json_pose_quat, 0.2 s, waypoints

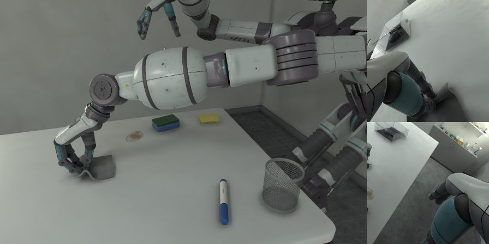R 769 -183 1208, 1 0 -100, 100 0 1, 119, tips 21 -13 152, 30 130 154, 6 130 155. L 1083 221 903, 2 0 -100, -100 -6 -2, 0, tips 21 -46 154, 30 -67 156, 6 -64 155. Camera 903 860 1317, -18 -88 -44, -97 22 -4
{"right": {"position": [0.769, -0.183, 1.208], "rotation": [0.002, 0.707, 0.707, 0.002], "gripper": 0.119, "thumb": [0.021, -0.013, 0.152], "index": [0.030, 0.130, 0.154], "middle": [0.006, 0.130, 0.155]}, "left": {"position": [1.083, 0.221, 0.903], "rotation": [0.007, -0.729, 0.685, -0.005], "gripper": 0.000, "thumb": [0.021, -0.046, 0.154], "index": [0.030, -0.067, 0.156], "middle": [0.006, -0.064, 0.155]}}

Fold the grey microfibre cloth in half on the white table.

{"right": {"position": [0.770, -0.184, 1.207], "rotation": [0.000, 0.707, 0.707, 0.000]}, "left": {"position": [1.085, 0.222, 0.901], "rotation": [0.012, -0.732, 0.681, -0.013], "thumb": [0.022, -0.057, 0.151], "index": [0.030, -0.061, 0.154], "middle": [0.006, -0.060, 0.153]}}
